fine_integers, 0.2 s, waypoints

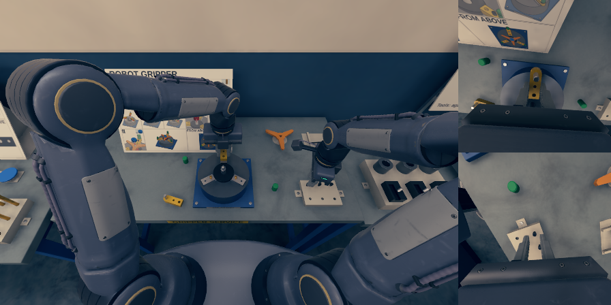R 354 -269 60, 0 0 -100, 96 -26 0, 21. L 437 17 97, 0 0 -100, 2 -100 0, 21. Base. Head 0 54. Camera 45 -1 647, 58 0 -81, 0 -100 0
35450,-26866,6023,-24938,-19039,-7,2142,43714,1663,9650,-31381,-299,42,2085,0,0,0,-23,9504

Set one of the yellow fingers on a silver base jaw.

35445,-26802,6044,-25020,-18927,0,2142,43708,1724,9224,-31377,-275,36,0,-4,-1,2,-28,9499
